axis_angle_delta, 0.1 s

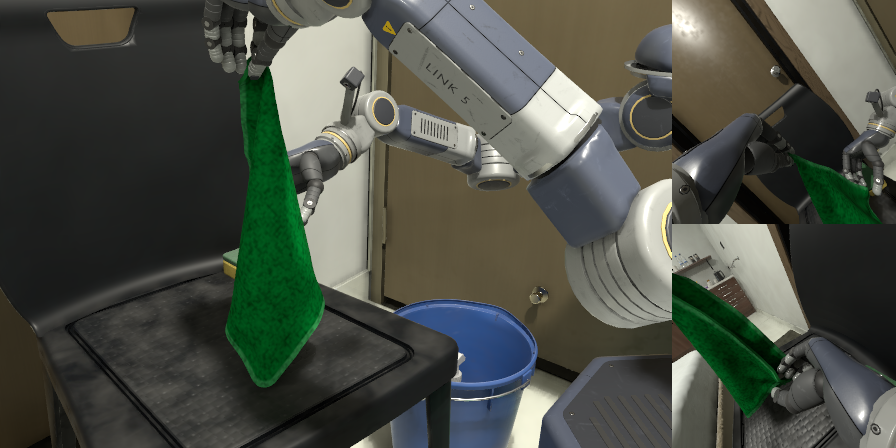R 632 -89 587, 6 88 -47, 100 -7 -1, 22, tips 15 29 124, 21 66 125, 4 65 125, -12 66 122, -28 68 110. L 661 0 796, 27 -51 -82, -39 72 -57, 0, tips 14 -41 126, 22 -53 127, 3 -49 127, -12 -47 121, -27 -49 109. Camera 626 703 904, -7 -92 -38, -100 7 0

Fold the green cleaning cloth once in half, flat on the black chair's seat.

right position: 0.0 0.3 -0.1; gripper: 2.3; thumb: 0.0 -0.1 0.0; index: 0.0 0.0 0.0; middle: 0.0 0.0 0.0; ring: 0.0 0.0 0.0; little: 0.0 0.0 0.0
left position: 0.0 0.0 0.0; thumb: 0.2 -2.3 -0.8; index: -0.3 1.5 -0.6; middle: 0.1 0.7 -0.4; ring: 0.0 -0.1 0.0; little: 0.0 0.0 0.0
